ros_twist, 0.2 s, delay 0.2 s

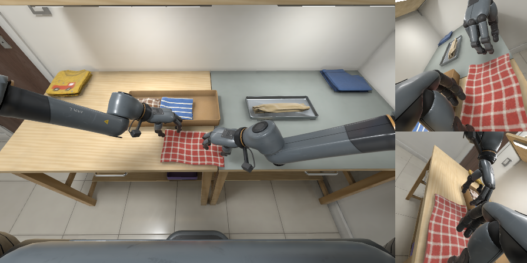R 436 -67 100, 14 9 -99, 47 87 14, 45, tips 17 16 124, 26 77 124, 6 78 125, -13 40 67. L 519 111 101, 3 -8 -100, -42 90 -9, 45, tips 16 -16 124, 26 -78 125, 6 -78 125, -13 -41 66. Base. Head 0 54. Camera 123 0 652, 58 0 -81, 0 -100 0

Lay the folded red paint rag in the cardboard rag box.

right_twist: {linear: {x: 0.026, y: 0.066, z: -0.015}, angular: {x: -0.19, y: -0.04, z: 0.49}}
right_gripper: {position: 0.045}
right_thumb: {thumb_x: 0.000, thumb_y: 0.000, thumb_z: 0.000}
right_index: {index_x: 0.000, index_y: 0.000, index_z: 0.000}
right_middle: {middle_x: 0.000, middle_y: 0.000, middle_z: 0.000}
right_ring: {ring_x: 0.000, ring_y: 0.000, ring_z: 0.000}
left_twist: {linear: {x: 0.037, y: -0.070, z: -0.017}, angular: {x: 0.06, y: 0.05, z: -0.60}}
left_gripper: {position: 0.045}
left_thumb: {thumb_x: 0.000, thumb_y: 0.000, thumb_z: 0.000}
left_index: {index_x: 0.000, index_y: 0.000, index_z: 0.000}
left_middle: {middle_x: 0.000, middle_y: 0.000, middle_z: 0.000}
left_ring: {ring_x: 0.000, ring_y: 0.000, ring_z: 0.000}
cmd_vel: {linear: {x: 0.000, y: 0.000}, angular: {z: 0.00}}
head: {pan: 0.00, tilt: 0.00}
